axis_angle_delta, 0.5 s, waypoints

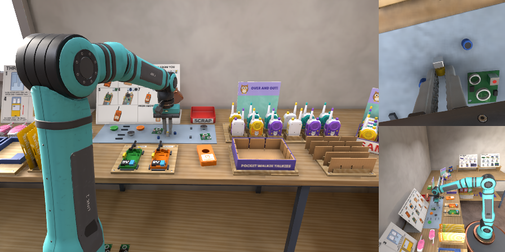R 529 414 23, 0 0 -100, -83 56 0, 11. Base. Camera 97 -479 523, 47 77 -43, 85 -53 -2

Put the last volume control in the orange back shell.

position: -4.9 -8.6 3.3; gripper: 0.7
base: 0.0 0.0 0.0
